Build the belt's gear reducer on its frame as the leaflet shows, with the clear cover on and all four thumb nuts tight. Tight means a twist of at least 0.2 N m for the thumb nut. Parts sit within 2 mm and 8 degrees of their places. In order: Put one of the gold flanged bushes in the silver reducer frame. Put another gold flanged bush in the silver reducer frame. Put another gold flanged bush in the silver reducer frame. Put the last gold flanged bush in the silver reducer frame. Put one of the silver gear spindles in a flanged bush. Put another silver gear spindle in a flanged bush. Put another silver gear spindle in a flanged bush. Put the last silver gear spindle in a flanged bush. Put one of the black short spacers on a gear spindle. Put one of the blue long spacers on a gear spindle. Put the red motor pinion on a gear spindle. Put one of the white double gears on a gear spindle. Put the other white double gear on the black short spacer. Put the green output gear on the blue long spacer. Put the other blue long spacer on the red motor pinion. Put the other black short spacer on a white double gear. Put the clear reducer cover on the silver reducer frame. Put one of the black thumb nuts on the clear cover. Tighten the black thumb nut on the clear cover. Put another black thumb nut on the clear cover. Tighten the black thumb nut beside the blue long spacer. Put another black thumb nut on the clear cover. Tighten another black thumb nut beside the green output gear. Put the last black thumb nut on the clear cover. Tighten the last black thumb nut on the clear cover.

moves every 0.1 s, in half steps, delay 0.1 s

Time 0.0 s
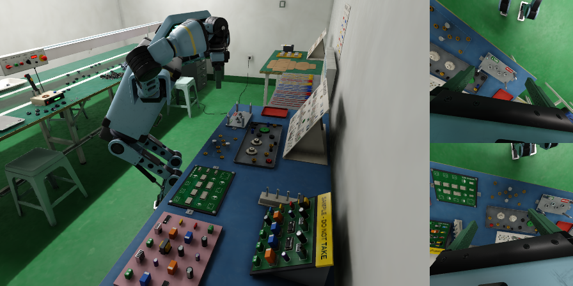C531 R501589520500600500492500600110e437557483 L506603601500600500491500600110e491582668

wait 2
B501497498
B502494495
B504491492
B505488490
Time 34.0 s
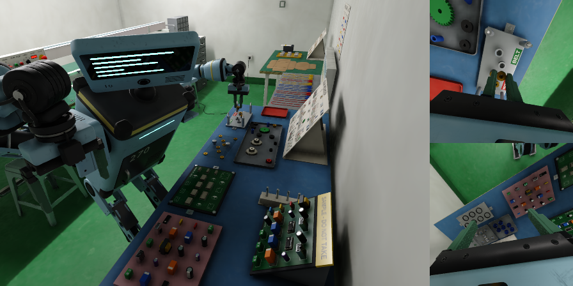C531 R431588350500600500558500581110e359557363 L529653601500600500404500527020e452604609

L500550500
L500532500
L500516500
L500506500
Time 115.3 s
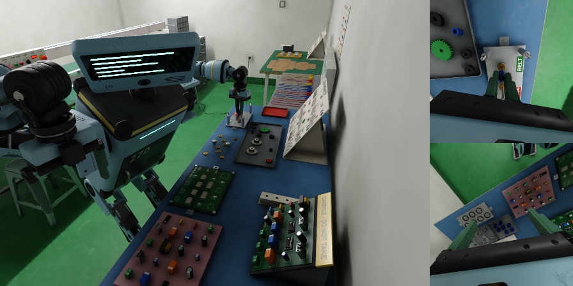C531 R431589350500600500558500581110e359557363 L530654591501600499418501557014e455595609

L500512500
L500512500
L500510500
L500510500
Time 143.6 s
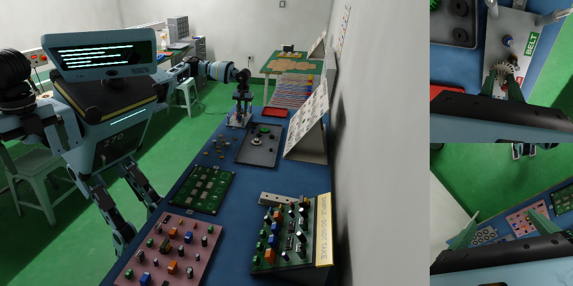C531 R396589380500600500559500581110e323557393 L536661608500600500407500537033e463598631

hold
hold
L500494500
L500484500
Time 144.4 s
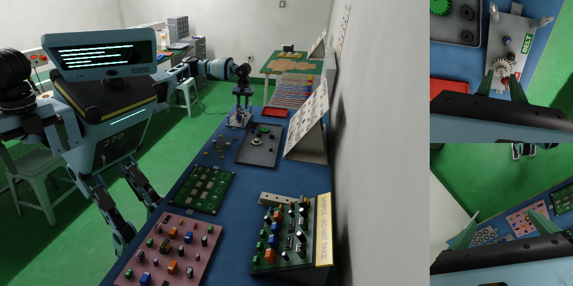C531 R396588380500600500559500581110e323557393 L536650606501600500408500539034e463598631

L510468441500526500500
L512486426500534502500
L513498418500536502500
L515502414500536500500
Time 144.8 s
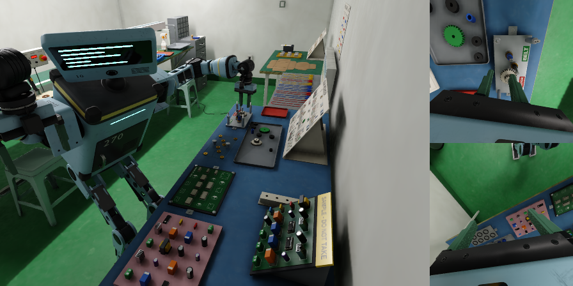C531 R396589380500600500559500581110e323557393 L539646591500600500419500559034e471601627

L513502416500536500500
L512500420500536500500
L512500424500536500504
L512500422500536500500
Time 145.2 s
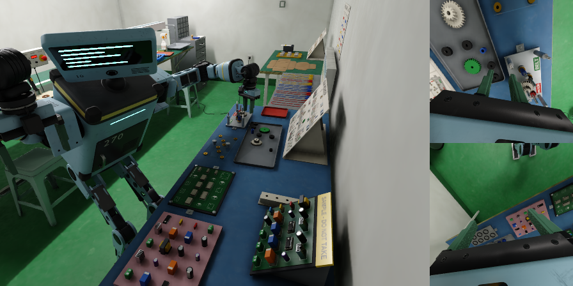C531 R396589380500600500559500581110e323557393 L542646573500600500438500579038e482604620

L512500422500536500500
L512500424500536500500
L512500422498536500500
L513500416498536498500e544510445
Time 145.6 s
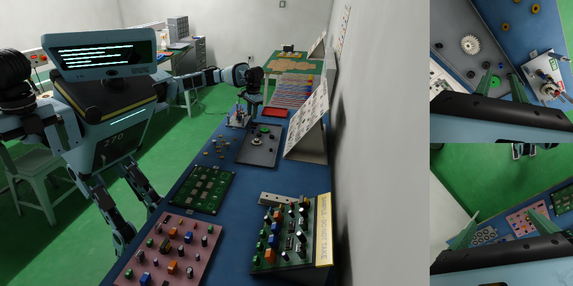C531 R396589380500600500559500581110e323557393 L545646556500600500462500593038e492609609

L513502416500536498503e542506443
L512506422500536500500
L511522434500530500495
L509540449500522500500
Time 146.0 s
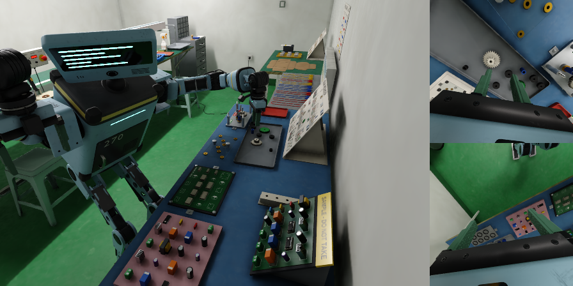C531 R396589380500600500559500581110e323558393 L548648539500600500488500599038e500611597

L504552465500514500500
L502552484
L501540494
L500524498
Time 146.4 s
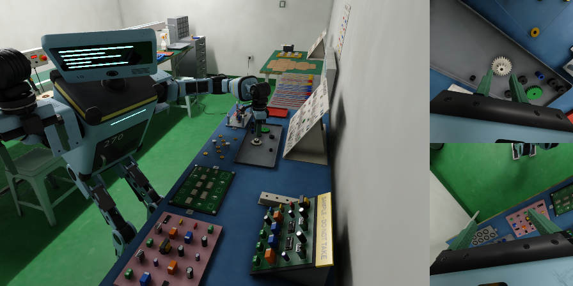C531 R396589380500600500559500581110e323558393 L548658535500600500494500600036e502614595

L500512500
hold
hold
hold
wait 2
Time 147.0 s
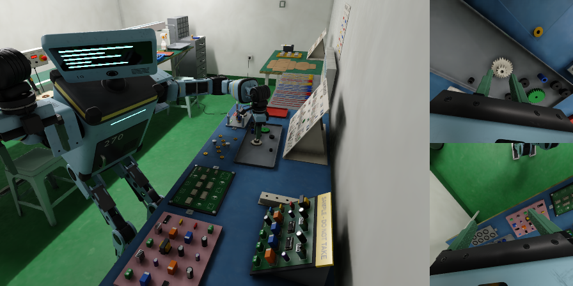C531 R396589380500600500559500581110e323558393 L548660535500600500494500600036e501615595

L500506500
L498512502
L498522504
L498528502
L500526500498502500500
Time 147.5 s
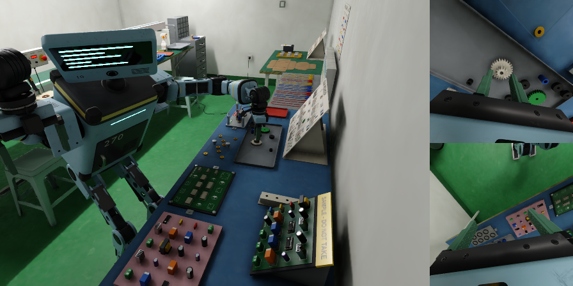C531 R396589380500600500559500581110e323558393 L548663535500600500494500600036e501616595

L500516500
L500508500500500500500
hold
hold
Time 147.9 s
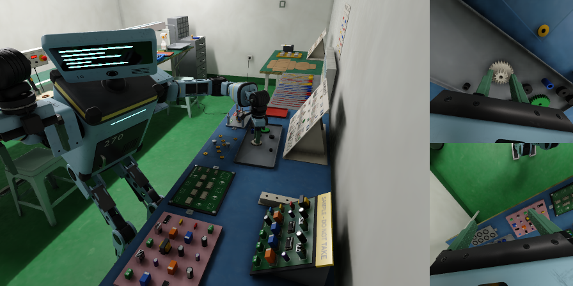C531 R396589380500600500559500581110e323558393 L548666535500600500494500600036e501616596

L500500500500500500464
hold
hold
hold
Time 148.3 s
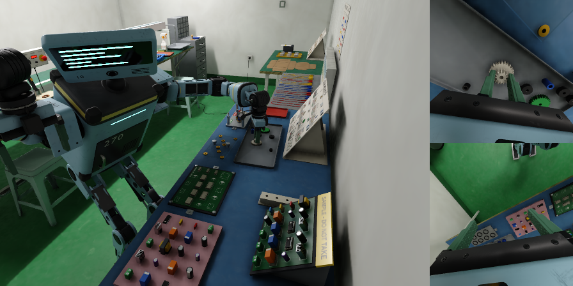C531 R396589380500600500559500581110e323558393 L548666535500600500494500600026e501616596

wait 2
L500490500
L500476500
L500456500
L498438502
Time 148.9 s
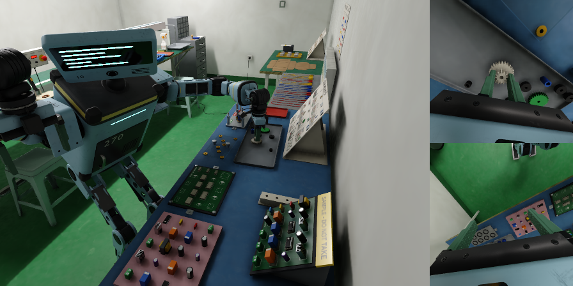C531 R396589380500600500559500581110e323558393 L548661535500600500494500600026e501615596

L497420512500498500500
L493414527500496500500
L485432550500484500500
L480460573500472500500
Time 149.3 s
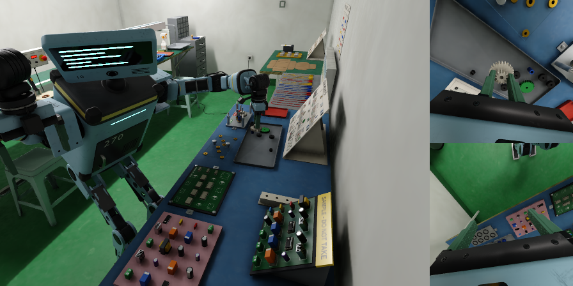C531 R396589380500600500559500581110e323558393 L546645541501600499489501599026e499610599

L475484589500468502500
L474496595500468502500
L474500595500468500500
L474500595500466500500
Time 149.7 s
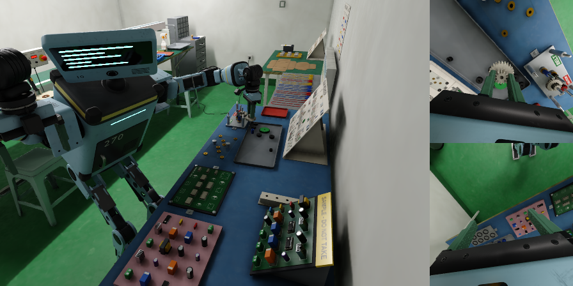C531 R396589380500600500559500581110e323558393 L540643561501600499465501594026e488607614

L474500597500464502500
L472500597500466502500
L472500596500468500500
L474502595500468500500
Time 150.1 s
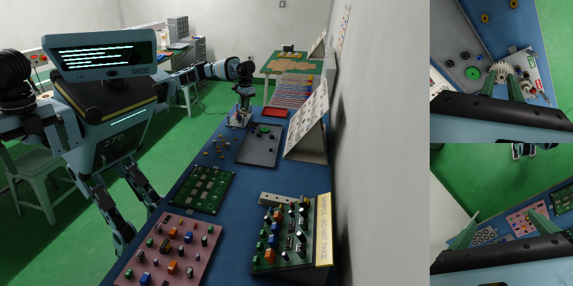C531 R396589380500600500559500581110e323558393 L534643582500600499442501581026e472601626

L475502589500470500500e435482535
L478504579500472500500e448490526
L484510556500480502500
L492518535502490502500
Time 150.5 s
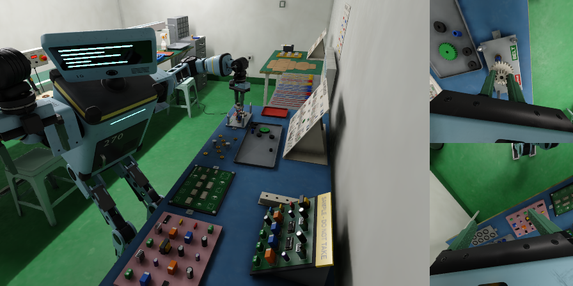C531 R396588380500600500559500581110e323557393 L529644599500600499427501568026e460598632

L496516517502496500500
L499512506
hold
hold
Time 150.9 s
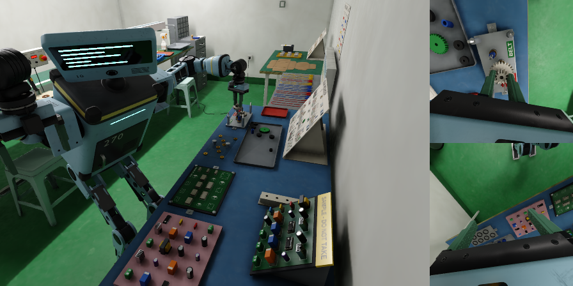C531 R396589380500600500559500581110e323557393 L529647601500600500425500566026e459597633

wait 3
L500502500
L500506500
L502510500
L502512500
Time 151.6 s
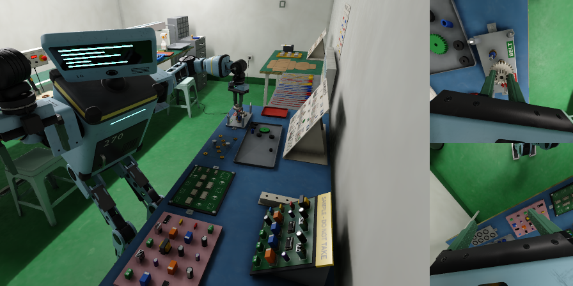C531 R396589380500600500559500581110e323557393 L529647601500600500425500567026e459597633

L500512500
L500512500
L500510500
L500510500
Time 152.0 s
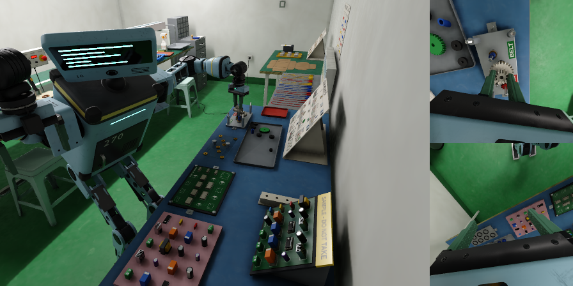C531 R396589380500600500559500581110e323557393 L529650601500600500425500567026e459597633

L500512500
L500512500
L500510500
L500510500
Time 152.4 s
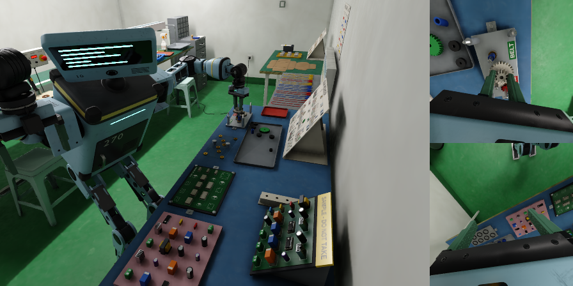C531 R396589380500600500559500581110e323557393 L529653601500600500425500567026e459597633

L500512500
L500512500
L500510500
L500510500
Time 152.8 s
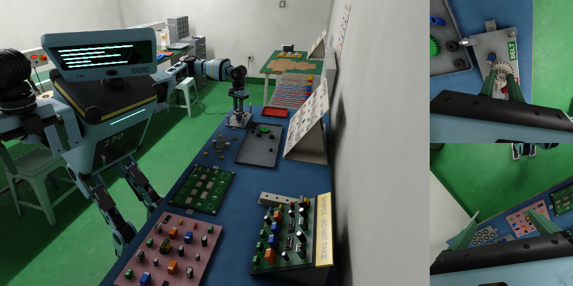C531 R396589380500600500559500581110e323557393 L529655601500600500425500567026e459597633

L500512500
L500510500
L500508500
hold
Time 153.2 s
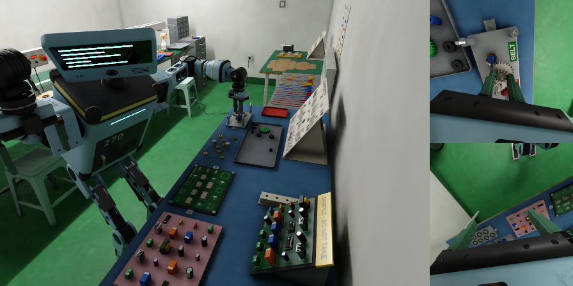C531 R396589380500600500559500581110e323557393 L529657601500600500425500567026e459597633

hold
L500500500500500500514
L500500500500500500508
hold
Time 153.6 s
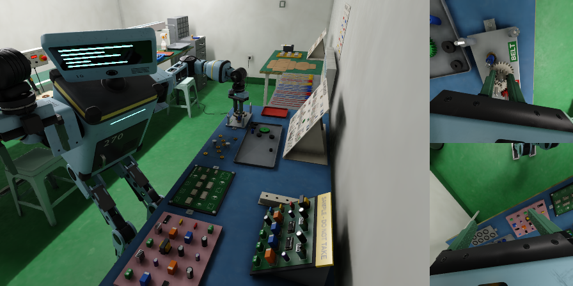C531 R396589380500600500559500581110e323557393 L529658601500600500425500567035e459597633

hold
hold
L500494500
L500482500
L504462496
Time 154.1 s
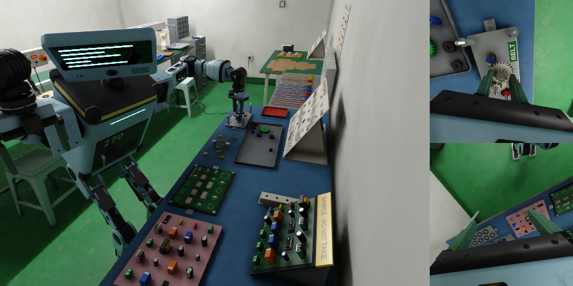C531 R396589380500600500559500581110e323557393 L529656601500600500425500567034e459597633

L509446491e510508497
L529450471500502500500e540518484
L553468446500504500514
L567488429500506502500
